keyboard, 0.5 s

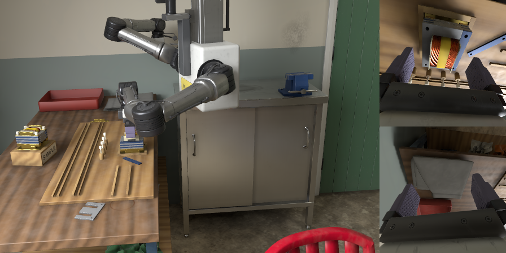R -191 421 2353, 0 100 0, 35 0 -94, 94. L -261 600 1598, 0 100 0, 8 0 -100, 94. Base. Camera 703, -1 35 94, 100 2 0

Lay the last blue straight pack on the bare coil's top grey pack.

L> d8 r9 s22 e6 x40
